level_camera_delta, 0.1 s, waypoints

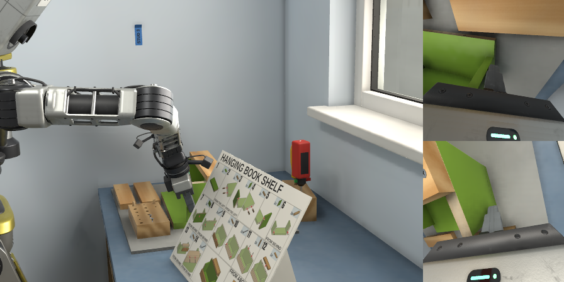R -70 538 1575, 25 92 29, 13 27 -96, 0. L -140 539 1891, 23 95 -19, -2 20 98, 0. Base. Camera 613, -1 22 98, 100 3 0

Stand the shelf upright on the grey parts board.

R497498510500498500500 L504501485499501500501 B500500500
